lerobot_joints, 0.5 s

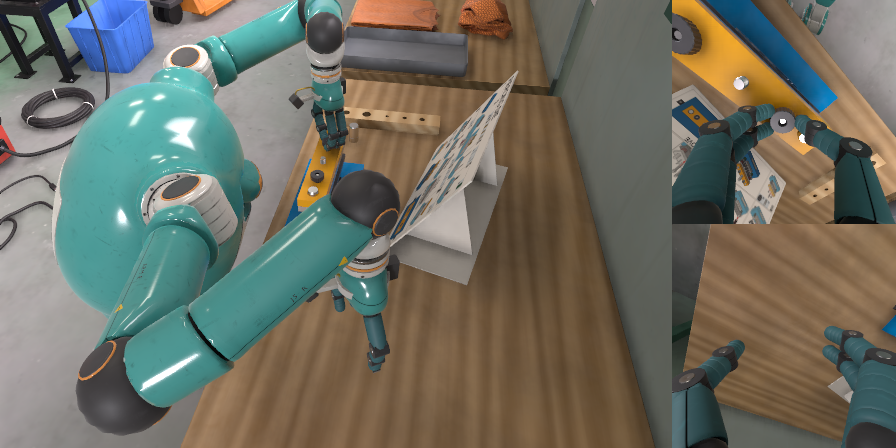R joints 127 130 -77 121 115 -110 -74, 286 -464 213, 0 -1 -100, -11 99 -1, 86, tips 0 -52 145, 12 51 147, -12 51 147. L joints 118 49 -56 120 -70 102 -152, 350 42 175, 0 -1 -100, -28 96 -1, 21, tips 0 20 145, 12 -18 146, -12 -18 147. Torso joints 406. Base. Camera 178 -807 784, 15 69 -71, 97 -23 -1
{"right_j1.pos": 127.3, "right_j2.pos": 129.8, "right_j3.pos": -77.4, "right_j4.pos": 121.2, "right_j5.pos": 114.6, "right_j6.pos": -110.0, "right_j7.pos": -73.7, "right_grip.pos": 68, "right_thumb_x.pos": 0.0, "right_thumb_y.pos": -52.3, "right_thumb_z.pos": 145.5, "right_index_x.pos": 11.5, "right_index_y.pos": 50.9, "right_index_z.pos": 146.7, "right_middle_x.pos": -11.5, "right_middle_y.pos": 51.0, "right_middle_z.pos": 146.7, "left_j1.pos": 117.8, "left_j2.pos": 48.6, "left_j3.pos": -56.2, "left_j4.pos": 120.1, "left_j5.pos": -69.5, "left_j6.pos": 102.4, "left_j7.pos": -151.8, "left_grip.pos": 16, "left_thumb_x.pos": 0.0, "left_thumb_y.pos": 19.7, "left_thumb_z.pos": 144.9, "left_index_x.pos": 11.5, "left_index_y.pos": -17.9, "left_index_z.pos": 146.5, "left_middle_x.pos": -11.5, "left_middle_y.pos": -18.1, "left_middle_z.pos": 146.7, "t1.pos": 405.8, "forward.pos": 0.0, "left.pos": 0.0, "turn_left.pos": 0.0}

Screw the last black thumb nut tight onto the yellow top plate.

{"right_j1.pos": 127.2, "right_j2.pos": 129.8, "right_j3.pos": -77.6, "right_j4.pos": 121.3, "right_j5.pos": 114.4, "right_j6.pos": -109.7, "right_j7.pos": -73.7, "right_grip.pos": 69, "right_thumb_x.pos": 0.0, "right_thumb_y.pos": -52.5, "right_thumb_z.pos": 145.4, "right_index_x.pos": 11.5, "right_index_y.pos": 51.3, "right_index_z.pos": 146.7, "right_middle_x.pos": -11.5, "right_middle_y.pos": 51.3, "right_middle_z.pos": 146.7, "left_j1.pos": 120.4, "left_j2.pos": 49.6, "left_j3.pos": -58.9, "left_j4.pos": 119.2, "left_j5.pos": -67.8, "left_j6.pos": 100.7, "left_j7.pos": -127.6, "left_grip.pos": 26, "left_thumb_x.pos": 0.0, "left_thumb_y.pos": 25.7, "left_thumb_z.pos": 144.9, "left_index_x.pos": 11.5, "left_index_y.pos": -24.4, "left_index_z.pos": 146.5, "left_middle_x.pos": -11.5, "left_middle_y.pos": -24.6, "left_middle_z.pos": 146.8, "t1.pos": 406.9, "forward.pos": -0.1, "left.pos": 0.0, "turn_left.pos": 0.0}
